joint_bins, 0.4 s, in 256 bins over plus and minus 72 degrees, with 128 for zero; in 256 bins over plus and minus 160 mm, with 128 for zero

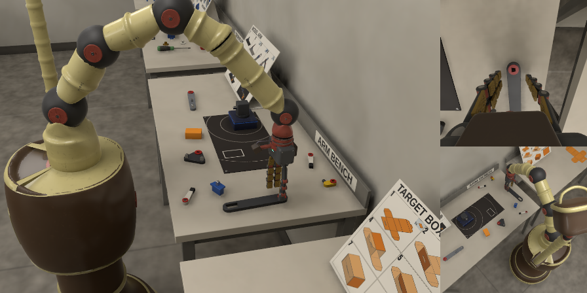R joints 14 35 21 82 0 42 -17, 657 -159 48, -1 0 -100, 6 -100 0, 60. Torso joints 220. Base. Camera 249 -1201 901, 17 83 -53, 98 -21 0

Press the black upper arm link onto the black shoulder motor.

128 130 129 127 128 125 128 116 128 128 128 128
